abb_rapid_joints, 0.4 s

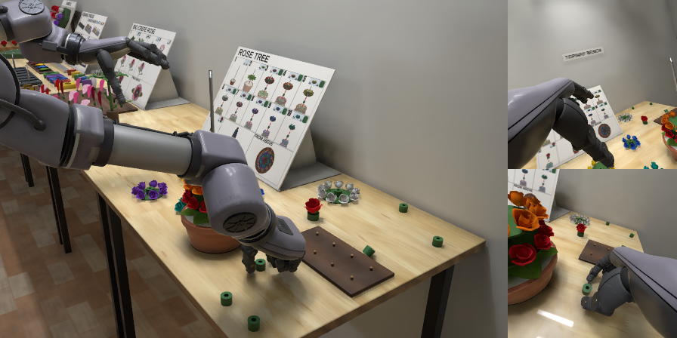R joints 10 9 59 41 -37 -15, 495 -281 16, -1 37 -93, 100 -5 -3, 16, tips 15 25 124, 22 69 126, 5 43 74, -11 40 66, -27 38 59. L joints -15 -7 117 43 -41 -30, 462 115 256, 45 -49 -75, -82 11 -56, 96, tips 15 12 123, 26 -105 124, 5 -106 125, -16 -106 122, -40 -102 103. Torso joints 587. Base. Camera 116 -821 468, 51 77 -39, 83 -56 0
T_ROB_R: MoveAbsJ [10.4,9.4,58.8,41.3,-37.4,-14.6], vmax, fine, tool0;
T_ROB_R: g_MoveTo 16.2;
T_ROB_R: Set_thumb [15.0,24.7,124.5];
T_ROB_R: Set_index [22.4,68.6,126.0];
T_ROB_R: Set_middle [5.0,43.3,73.9];
T_ROB_R: Set_ring [-11.3,40.0,65.9];
T_ROB_R: Set_little [-27.1,37.8,59.0];
T_ROB_L: MoveAbsJ [-15.3,-7.1,117.2,43.3,-41.1,-29.9], vmax, fine, tool0;
T_ROB_L: g_MoveTo 96.0;
T_ROB_L: Set_thumb [15.0,12.0,123.1];
T_ROB_L: Set_index [25.9,-105.5,124.4];
T_ROB_L: Set_middle [5.0,-106.2,125.3];
T_ROB_L: Set_ring [-16.1,-106.3,121.7];
T_ROB_L: Set_little [-39.7,-102.1,103.2];
Set_torso [587.1];
Set_base [0.0,0.0,0.0];

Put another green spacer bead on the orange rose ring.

T_ROB_R: MoveAbsJ [10.5,9.4,58.8,41.3,-37.5,-14.6], vmax, fine, tool0;
T_ROB_R: g_MoveTo 8.1;
T_ROB_R: Set_thumb [15.0,29.9,124.5];
T_ROB_R: Set_index [21.4,61.6,126.0];
T_ROB_R: Set_middle [5.0,43.3,74.0];
T_ROB_R: Set_ring [-11.4,40.2,65.9];
T_ROB_R: Set_little [-27.2,38.0,59.5];
T_ROB_L: Set_thumb [15.0,11.9,123.1];
T_ROB_L: Set_index [25.9,-105.4,124.4];
Set_base [0.1,0.0,0.0];
